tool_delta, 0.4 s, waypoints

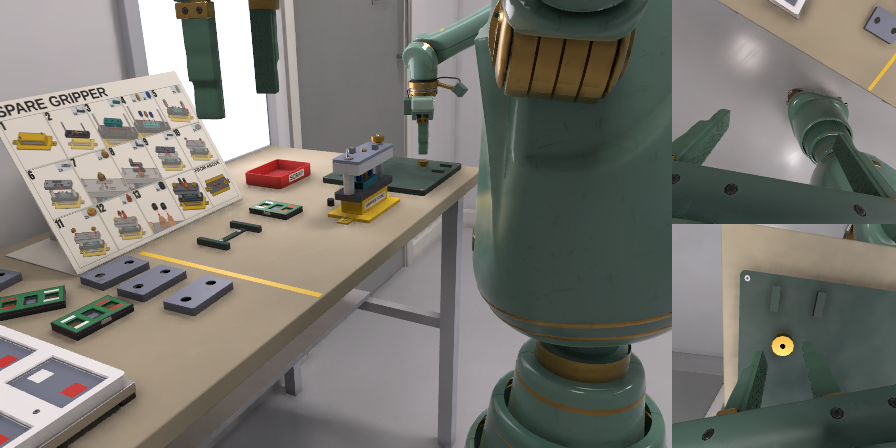R 189 353 1419, 1 100 -1, -17 -1 -99, 38. L -83 77 532, 0 100 0, 26 0 97, 110. Base. Camera 400, -1 35 94, 100 4 0

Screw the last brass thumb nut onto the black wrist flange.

R500498530501499500500 L500500500 B500500500
